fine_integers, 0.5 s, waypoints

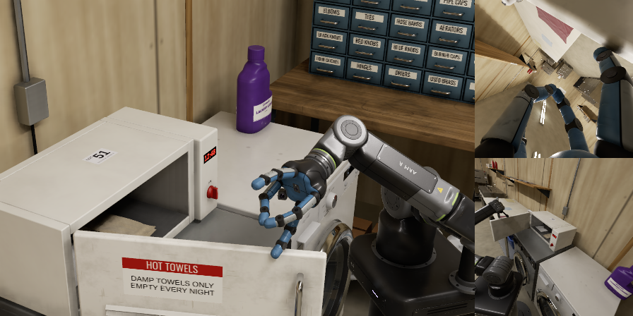R 508 296 1186, 80 50 -33, -52 85 2, 0, tips 0 -5 146, 86 1 146, 0 5 146, -90 0 145. Camera 889 1308 1845, -27 -85 -44, -96 29 2
50806,29626,118643,-5109,18604,3926,0,0,-466,14606,8647,85,14621,24,540,14626,-8955,-11,14503

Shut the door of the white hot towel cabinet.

49584,15360,117643,-3176,20178,2224,19,0,1068,13634,9048,-8,14468,16,-1743,13111,-9080,-10,14491
